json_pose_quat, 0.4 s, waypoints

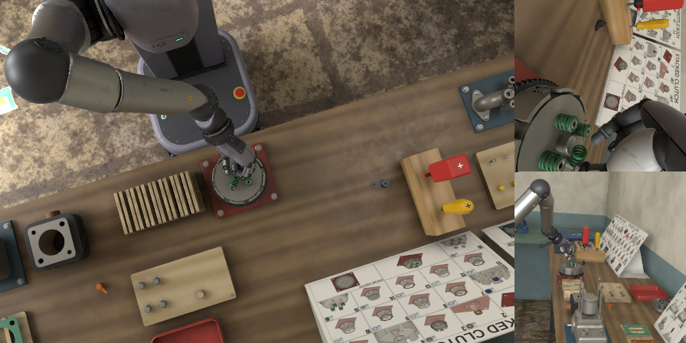R 431 52 125, 47 -35 -81, 59 81 0, 13, tips 13 21 104, 13 57 105, 5 37 63, -9 34 55. Base. Camera 548 61 1122, -11 3 -99, 31 95 0
{"arm": {"position": [0.431, 0.052, 0.125], "rotation": [0.292, 0.296, 0.904, -0.097], "gripper": 0.013, "thumb": [0.013, 0.021, 0.104], "index": [0.013, 0.057, 0.105], "middle": [0.005, 0.037, 0.063], "ring": [-0.009, 0.034, 0.055]}, "base": [0.000, 0.000, 0.000]}

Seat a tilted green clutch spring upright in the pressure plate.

{"arm": {"position": [0.438, 0.047, 0.112], "rotation": [0.291, 0.296, 0.904, -0.098], "thumb": [0.013, 0.022, 0.104], "index": [0.012, 0.057, 0.105], "ring": [-0.009, 0.034, 0.054]}}
